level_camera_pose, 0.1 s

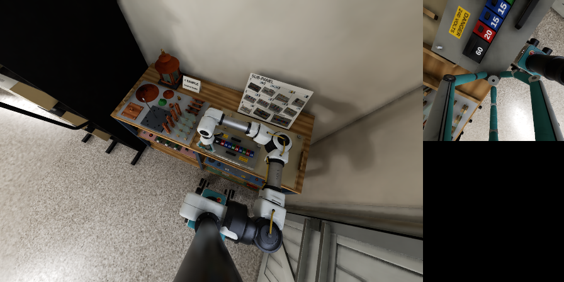R -25 901 317, 0 100 0, -36 0 -93, 37, tips 0 -25 199, 21 12 199, -22 13 199. Base. Camera 988, 0 93 37, 100 0 0
R494725329500600500464500407037t500500500i500500500m500500500 B500500500

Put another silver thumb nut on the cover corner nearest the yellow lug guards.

R494721329500600500464500407041t500498500i502502500m498501500
